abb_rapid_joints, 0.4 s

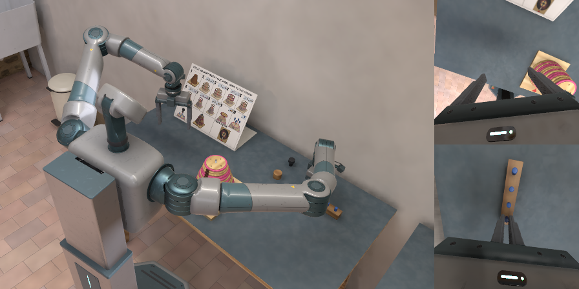R joints 86 58 -96 77 -90 80 -63, 652 -509 52, 0 0 -100, -99 14 0, 11. L joints 119 32 -107 121 -69 78 104, 485 112 248, 0 0 -100, 36 -93 0, 120. Torso joints 681. Base. Camera -625 -791 1410, 64 39 -67, 55 -83 4
T_ROB_R: MoveAbsJ [85.7,58.1,-96.2,77.3,-90.2,79.7,-62.6], vmax, fine, tool0;
T_ROB_R: g_MoveTo 11.3;
T_ROB_L: MoveAbsJ [118.6,31.9,-106.7,120.6,-69.4,77.5,104.2], vmax, fine, tool0;
T_ROB_L: g_MoveTo 119.5;
Set_torso [680.8];
Set_base [0.0,0.0,0.0];

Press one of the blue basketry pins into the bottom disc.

T_ROB_R: MoveAbsJ [91.7,60.6,-94.0,91.6,-89.2,87.3,-51.1], vmax, fine, tool0;
T_ROB_R: g_MoveTo 0.0;
